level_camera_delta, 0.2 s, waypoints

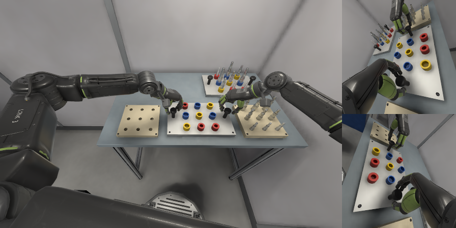R 283 472 410, 0 100 -1, -87 0 50, 37, tips 15 20 124, 24 73 125, 6 73 125, -10 41 64, -21 39 59. L 11 471 410, 0 100 0, -85 0 -53, 38, tips 15 -20 124, 23 -73 125, 6 -73 125, -10 -41 63, -22 -39 57. Base. Camera 550, 0 77 63, 100 0 0

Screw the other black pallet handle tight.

R500500500500459500501t500500500i500499500m500499500r500500502l500500499 L500500502501462500499t500500500m500501500r500500502l500500501 B500500500
